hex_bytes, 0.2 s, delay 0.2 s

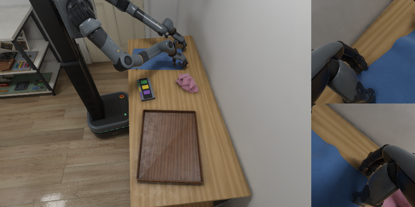R 171 928 1028, 1 100 0, 100 -1 7, 47, tips 17 15 124, 26 78 125, 6 78 125, -13 40 67. L 183 928 1230, 1 100 0, -99 1 15, 47, tips 17 -15 123, 26 -79 125, 6 -78 124, -13 -41 66. Base. Camera 953, -1 81 59, 100 1 0

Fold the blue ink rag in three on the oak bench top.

7FD7FF81E80080080083C8008008008008008008008008008008008008087F781B80080080083D800800800800800800800800800800800800800800800
